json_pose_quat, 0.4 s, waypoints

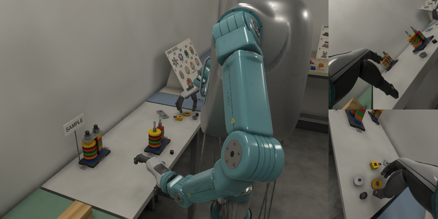R 305 -386 33, 0 0 -100, 86 51 0, 52, tips 15 13 125, 21 81 125, 4 81 125. L 274 250 82, 55 -33 -77, -66 40 -64, 96, tips 15 12 123, 21 -106 124, 4 -106 125. Base. Camera -36 970 710, 30 -85 -44, -94 -33 0
{"right": {"position": [0.305, -0.386, 0.033], "rotation": [0.001, 0.496, 0.868, 0.000], "gripper": 0.052, "thumb": [0.015, 0.013, 0.125], "index": [0.021, 0.081, 0.125], "middle": [0.004, 0.081, 0.125]}, "left": {"position": [0.274, 0.250, 0.082], "rotation": [0.167, -0.463, 0.818, -0.297], "gripper": 0.096, "thumb": [0.015, 0.012, 0.123], "index": [0.021, -0.106, 0.124], "middle": [0.004, -0.106, 0.125]}, "base": [0.000, 0.000, 0.000]}

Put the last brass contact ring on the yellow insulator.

{"right": {"position": [0.306, -0.384, 0.013], "middle": [0.004, 0.080, 0.125]}}
